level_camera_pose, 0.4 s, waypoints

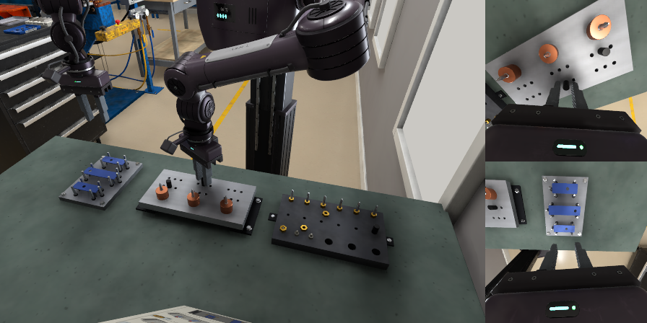R -389 388 697, 0 100 0, -99 0 16, 34. L -102 506 582, 0 100 0, -70 0 72, 22. Base. Camera 571, 0 61 79, 100 0 0
R403597424500600500401500516034 L474627395500600500430500572022 B500500500

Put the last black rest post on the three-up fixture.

L476619395500600500430500572022
